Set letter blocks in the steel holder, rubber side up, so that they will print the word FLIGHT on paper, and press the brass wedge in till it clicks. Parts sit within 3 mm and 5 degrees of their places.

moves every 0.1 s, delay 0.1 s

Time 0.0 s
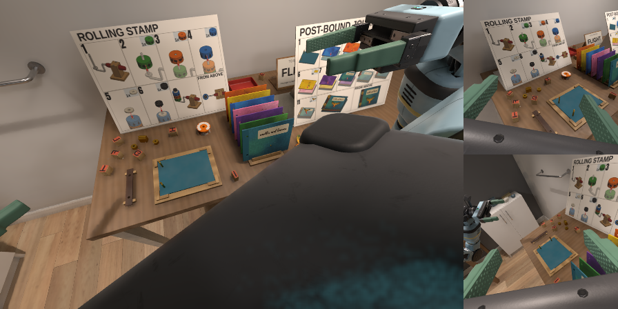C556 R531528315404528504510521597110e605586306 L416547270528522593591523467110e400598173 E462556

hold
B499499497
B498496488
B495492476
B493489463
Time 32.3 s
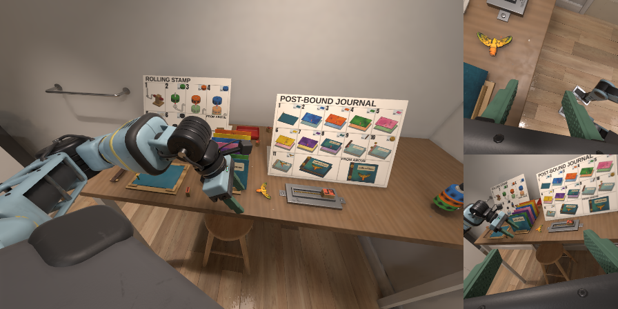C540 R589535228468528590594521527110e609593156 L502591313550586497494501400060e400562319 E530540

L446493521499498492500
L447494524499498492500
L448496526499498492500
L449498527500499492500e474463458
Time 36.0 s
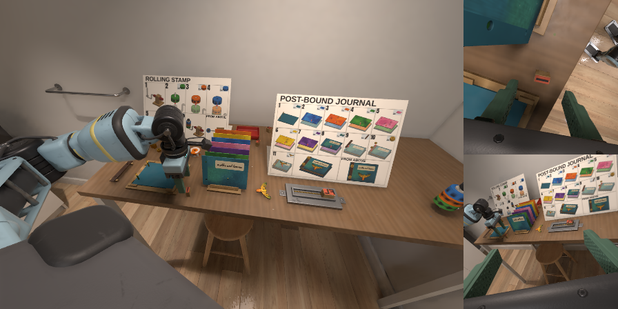C540 R589534228468528590594521527110e609593156 L461601335500600500502500400060e389559312 E530540

L502510500500500499482
L504520499500500499480
L505523499
L504520500
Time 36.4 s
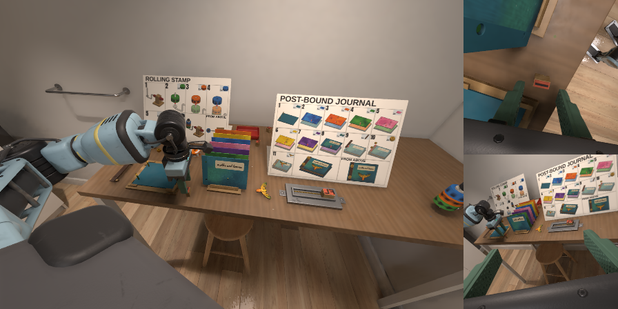C540 R589534228468528590594521527110e609593156 L462607335500600500502500400040e389562312 E530540

L503515500
L502509500
L501504500
L500502500500500500460
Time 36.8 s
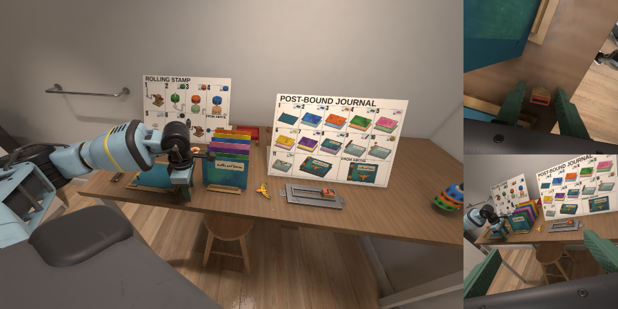C540 R589534228468528590594521527110e609593156 L463612335500600500502500400040e390564312 E530540

hold
L500500500
hold
hold
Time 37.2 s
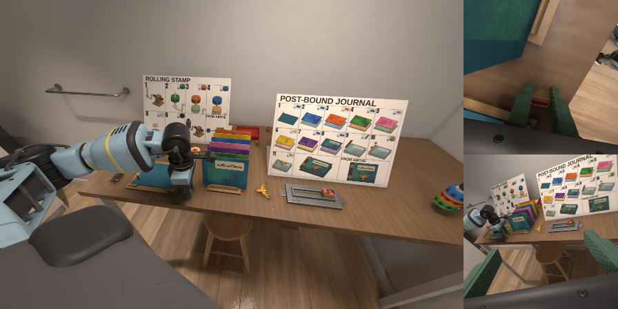C540 R589534228468528590594521527110e609593156 L463613335500600500502500400023e390564312 E530540

hold
L503486492500498500500
L507474483500495500500
L513476473500487501500
L520484467499479501500
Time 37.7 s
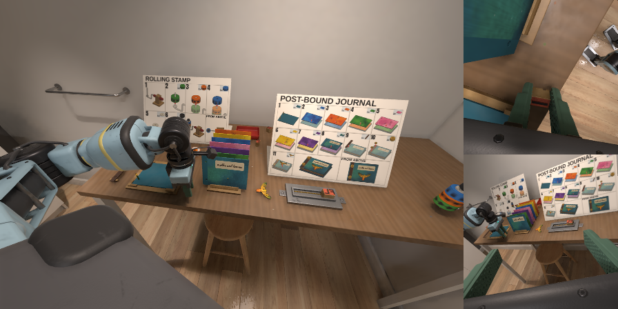C540 R589534228468528590594521527110e609593156 L466605328500600500512500401023e392563314 E530540

L527488474499474501500e528506515
L534489486499471501500e535499520
L537491499499469502500e538490522
L538493507499468502500e539485520
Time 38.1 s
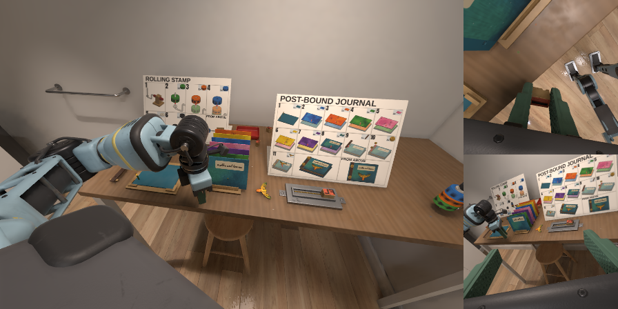C540 R589534228468528590594521527110e609593156 L478600321499600499547499412023e402564319 E530540

L538495510500469501500e536484516
L537496508500469501500e536487513
L536498506499468501500e535496509
L536498504499468501500e533495507
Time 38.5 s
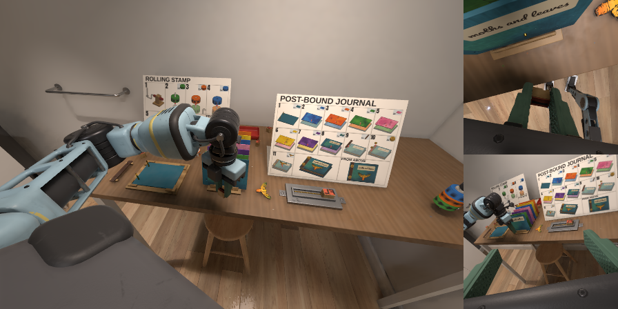C540 R589534228468528590594521527110e609593156 L495598324498600496582500443023e418558327 E530540

L536498503499468500500e532489506
L535499502500468500500e531493504
L535499501500469500500e531499502
L535500501500469500500
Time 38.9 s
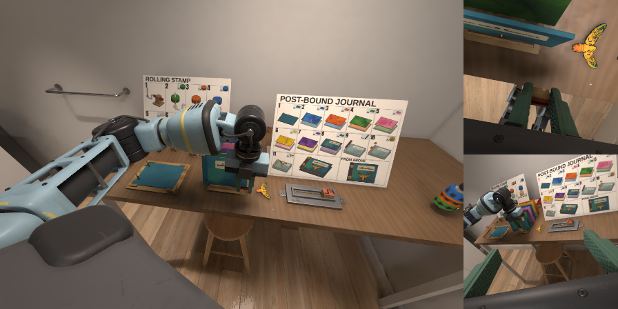C540 R589535228468528590594521527110e609593156 L512598326500600493600500495023e437555329 E530540

L535500502501468500500
L536500502502468500500
L536500502502469501500
L536500502502469501500
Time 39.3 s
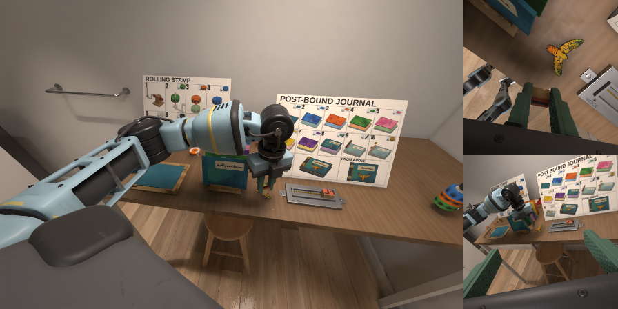C540 R589535228468528590594521527110e609593156 L526598326502600495593500536023e447556329 E530540

L537500503502468501500
L538500503502468501500
L540500504502469501500
L542500505502469501500
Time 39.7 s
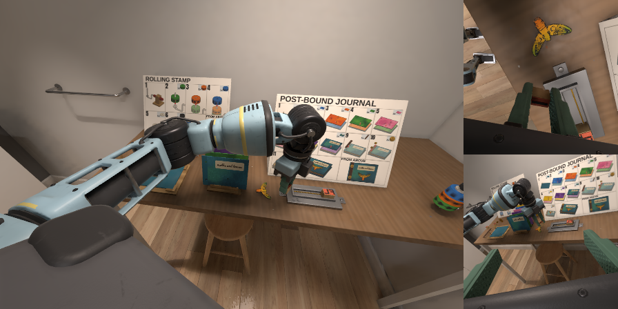C540 R589535228468528590594521527110e609593156 L545598328502600498561501579023e468554324 E530540

L543501506502470501500
L543503507501472501500
L538507507501477500500
L531510507501482500500
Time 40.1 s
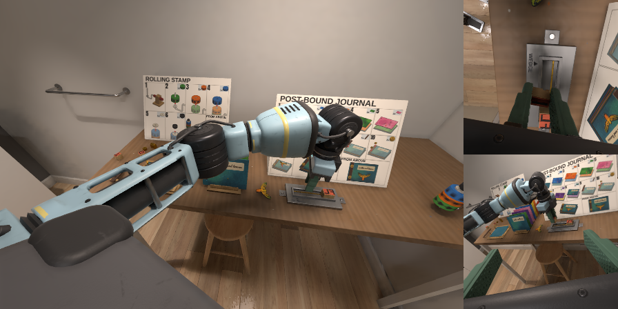C540 R589535228468528590594521527110e609593156 L563599331500600499523501597023e489551313 E530540

L521514505501489500500
L512517503
L505512503
L501505502
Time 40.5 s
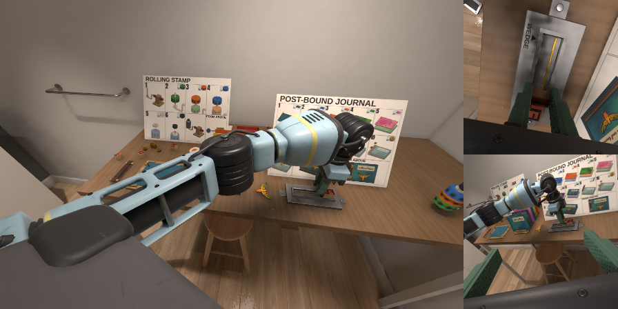C540 R589535228468528590594521527110e609593156 L569605333500600499514501599023e498551305 E530540

hold
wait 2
L501501498
L503503496
L504503497
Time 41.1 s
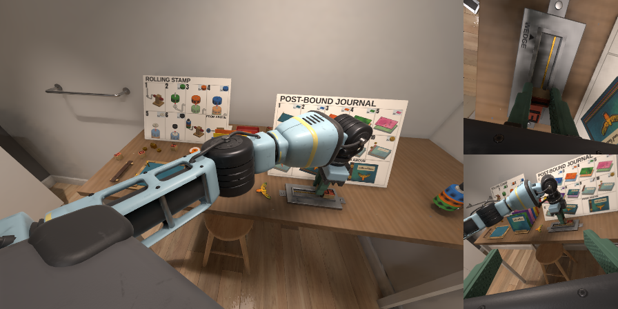C540 R589535228468528590594521527110e609593156 L570606332500600500514500599023e498552304 E530540

L503501499
hold
hold
L500500500
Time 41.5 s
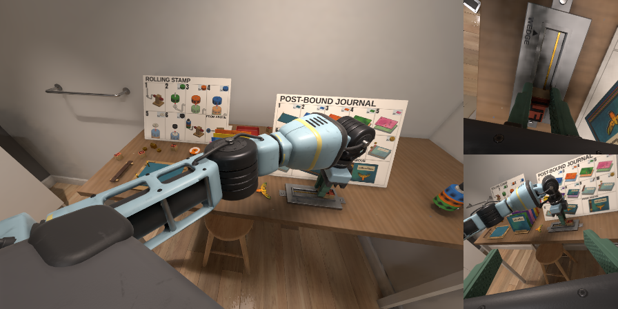C540 R589535228468528590594521527110e609593156 L571606332500600500514500599023e499552303 E530540

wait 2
L501501500
L502502500500501499500
L502502500501501499500
L501503500
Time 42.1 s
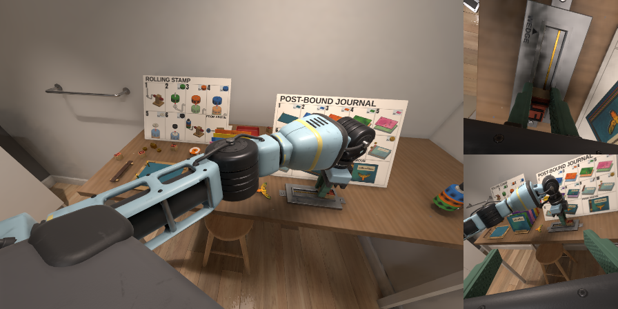C540 R589535228468528590594521527110e609593156 L571607332501600500515500599023e499552303 E530540

L501504500
L501505500
L501505500
L501505500
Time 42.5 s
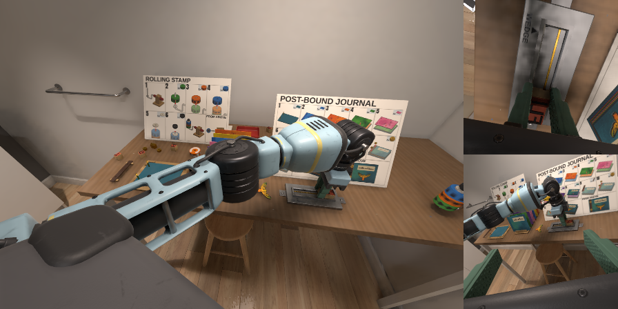C540 R589535228468528590594521527110e609593156 L572609332501600500515500599023e500553302 E530540

L501505500
L501506500
L501505500
hold
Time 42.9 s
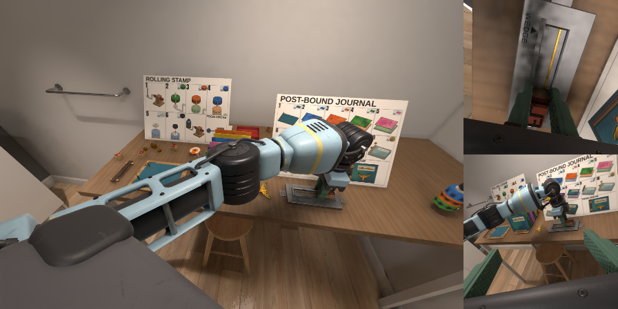C540 R589535228468528590594521527110e609593156 L572610332501600500515499599023e500553302 E530540

L501501500
hold
hold
hold
hold
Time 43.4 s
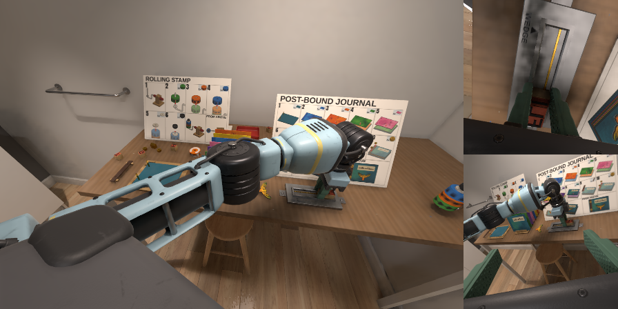C540 R589535228468528590594521527110e609593156 L572610332501600500515499599023e500553302 E530540

hold
L500500500
hold
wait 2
L501500500500500500514
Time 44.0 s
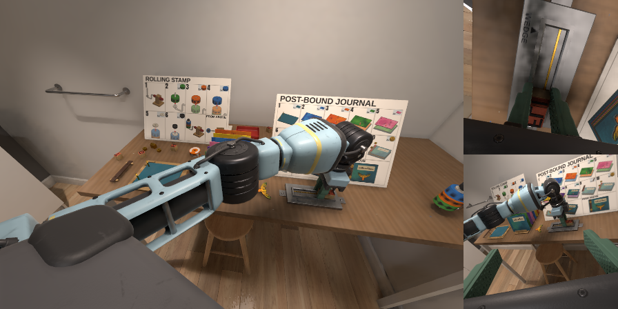C540 R589535228468528590594521527110e609593156 L572610332501600500515499599023e500553302 E530540

hold
hold
hold
L498496501
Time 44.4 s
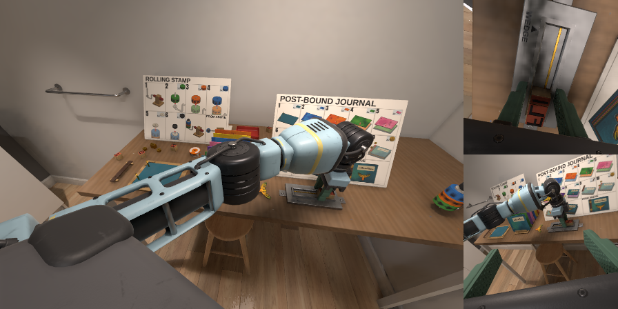C540 R589535228468528590594521527110e609593156 L572610332501600500515499599037e500553302 E530540

L496482502
L492467503500501500500
L484457507501503501500
L475454513502504502506
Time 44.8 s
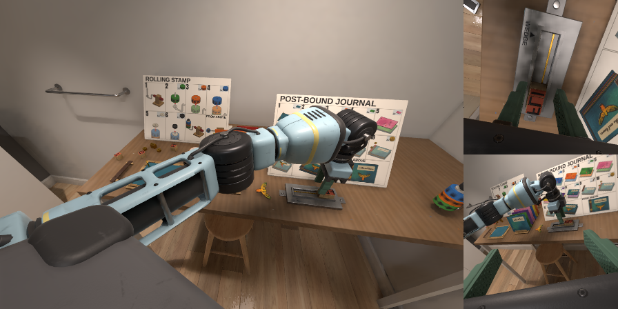C540 R589535228468528590594521527110e609593156 L569600333501600501516499599037e497550305 E530540

L467457518503505503500
L460464522503505504508
L456471527503506504500
L454478530503506504506
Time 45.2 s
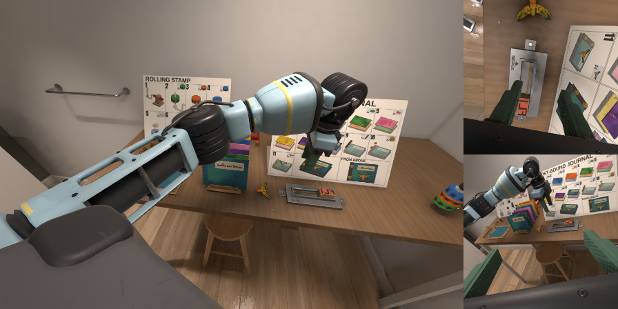C540 R589535228468528590594521527110e609593156 L551581343496600507525494597048e481541319 E530540

L451485532503506504500
L450490533504507505506e460489517
L449494533504507505500e458488514
L449496531503507505500e458487511
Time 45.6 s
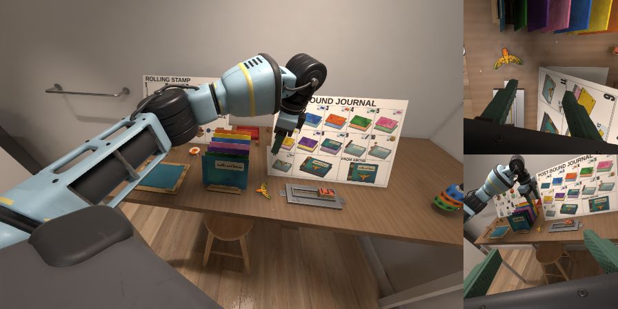C540 R589535228468528590594521527110e609593156 L529576357491599513535491593060e463536326 E530540

L447498531503507505500e457490509
L446500529504507506500e458496507
L446500526504508506500e459498505
L445501523503508506500e456500502
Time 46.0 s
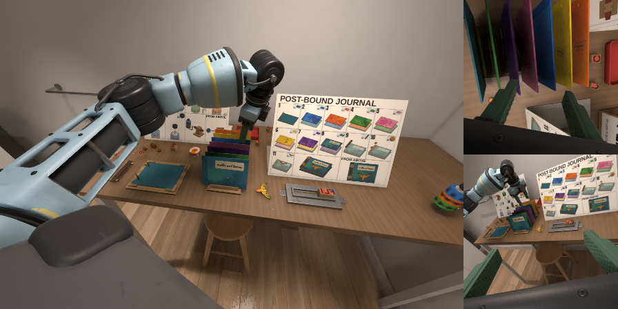C540 R589534228468528590594521527110e609593156 L509575368485597520545489589060e448534329 E530540

L443500520503507506500e456498500
L442500515503507506500
L442499510504507506500
L440498506503507507500
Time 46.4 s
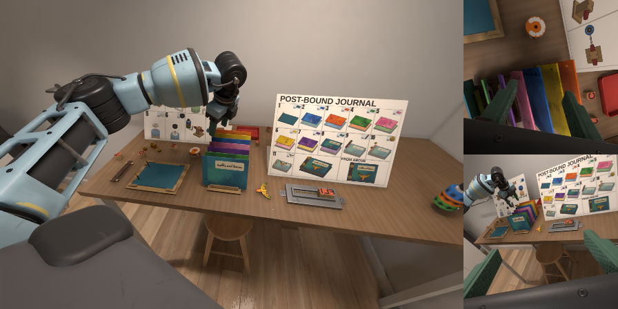C540 R589535228468528590594521527110e609593156 L483575376480594527556489582060e428533329 E530540

L440498502503507507500
L441499498503507506500
L441500495502507506500
L440501494502506507500
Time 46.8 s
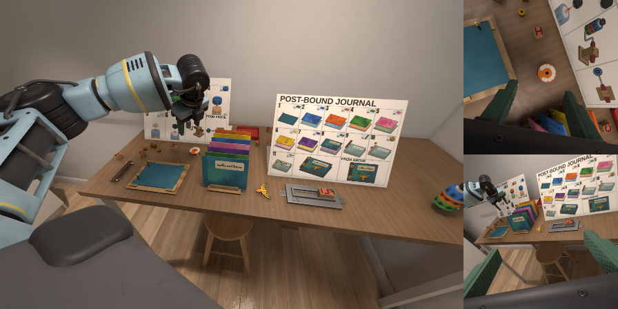C540 R589535228468528590594521527110e609593156 L454575376473590535567491574060e401535321 E530540

L440504494502506507500
L442508495502505506500
L444513498502505505500
L446520502502505505500
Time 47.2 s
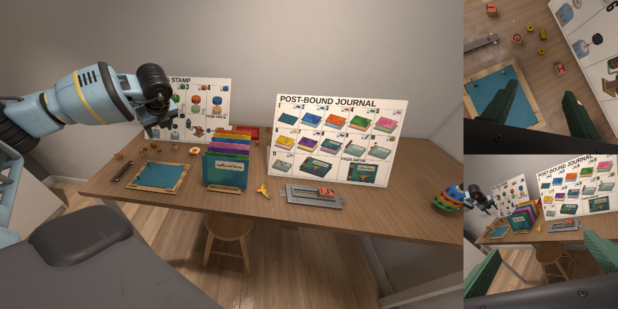C540 R589535228468528590594521527110e609593156 L431577374469586540573495568060e386538312 E530540

L451527506501504505500
L459532509501504505500
L470532510501503504500
L480531509501502503500
